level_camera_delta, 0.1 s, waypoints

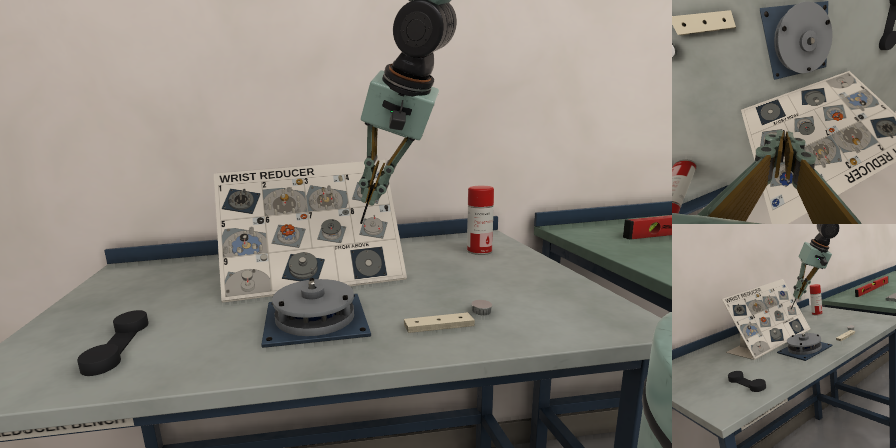R 66 154 866, -26 87 42, -91 -37 20, 4. Base. Camera 367, -2 25 97, 100 6 0

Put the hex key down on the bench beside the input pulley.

R585512523502507503496 B500500500
